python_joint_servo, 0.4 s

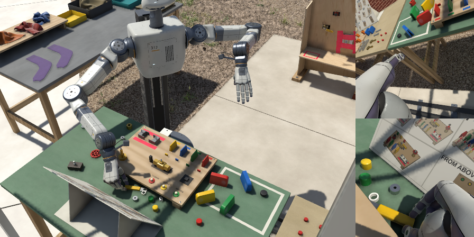R joints 56 56 -64 77 55 -42 64, 689 -387 854, 20 36 -91, 87 -49 -1, 7, tips 18 30 124, 16 59 125, 7 45 63, -10 43 56, -22 42 51. L joints 38 83 -31 132 74 -65 28, 442 298 1007, 0 0 -100, -94 35 0, 96, tips 17 30 115, 27 -143 97, 4 -154 102, -18 -145 97, -38 -123 85. Torso joints 681. Base. Camera 1615 -456 2013, -71 25 -65, 36 93 -3
right.servo_j([0.978, 0.977, -1.124, 1.339, 0.957, -0.739, 1.118])
right.gripper.move(0.007)
right.move_thumb(0.018, 0.030, 0.124)
right.move_index(0.016, 0.059, 0.125)
right.move_middle(0.007, 0.045, 0.063)
right.move_ring(-0.010, 0.043, 0.056)
right.move_little(-0.022, 0.042, 0.051)
left.servo_j([0.667, 1.453, -0.546, 2.304, 1.291, -1.143, 0.489])
left.gripper.move(0.096)
left.move_thumb(0.017, 0.030, 0.115)
left.move_index(0.027, -0.143, 0.097)
left.move_middle(0.004, -0.154, 0.102)
left.move_ring(-0.018, -0.145, 0.097)
left.move_little(-0.038, -0.123, 0.085)
torso.move(0.681)
base.move(0.000, 0.000, 0.000)

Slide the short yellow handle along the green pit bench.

right.servo_j([0.958, 1.027, -1.114, 1.346, 1.007, -0.713, 1.068])
right.gripper.move(0.000)
right.move_thumb(0.018, 0.038, 0.122)
right.move_index(0.017, 0.052, 0.123)
right.move_ring(-0.010, 0.042, 0.056)
right.move_little(-0.021, 0.041, 0.051)
left.servo_j([0.668, 1.451, -0.546, 2.304, 1.291, -1.145, 0.489])
left.move_thumb(0.018, 0.032, 0.114)
left.move_little(-0.038, -0.124, 0.084)
